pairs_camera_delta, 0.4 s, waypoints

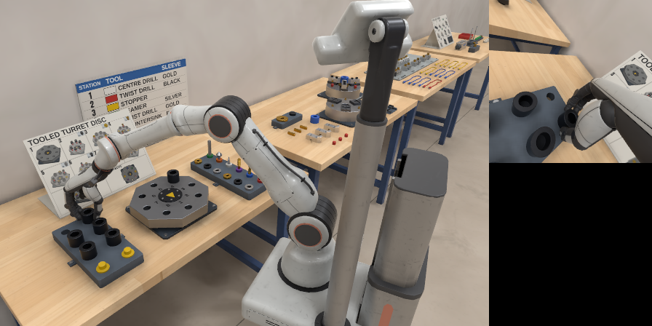R -534 175 1289, 0 87 50, -98 -10 18, 37, tips 22 37 176, 34 95 178, 8 96 178, -14 57 90, -30 56 81. Base. Camera 855, 1 -87 -50

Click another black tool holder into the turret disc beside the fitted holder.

position x=-1 y=-16 z=-9 grip=-15 thumb thumb_x=+4 thumb_y=+43 thumb_z=-16 index index_x=-3 index_y=-22 index_z=-7 middle middle_x=+0 middle_y=-22 middle_z=-8 ring ring_x=+0 ring_y=+1 ring_z=-6 little little_x=+0 little_y=+2 little_z=-5 | base forward=+0 left=+0 turn_left=+0.0
